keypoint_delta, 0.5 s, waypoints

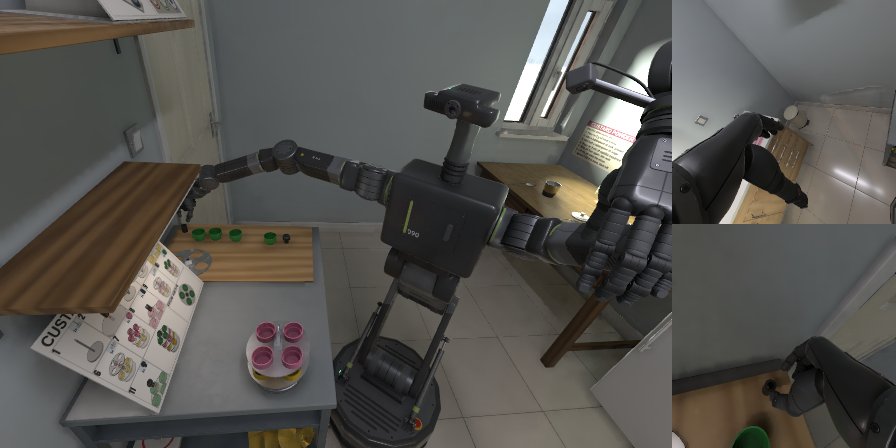R -544 709 1024, -16 96 -23, -83 0 56, 21, tips 15 22 124, 15 72 125, 7 44 75, -10 40 66, -22 39 60. L 316 203 274, 0 100 0, 56 0 83, 96, tips 15 12 123, 21 -106 124, 4 -106 125, -13 -107 122, -28 -104 102. Base. Camera 783, 5 56 83, 100 -9 0

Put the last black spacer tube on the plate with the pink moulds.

R497524490497500505504500499t500501500i500499500m500500499r500499499l500500500 L500500500 B500500500
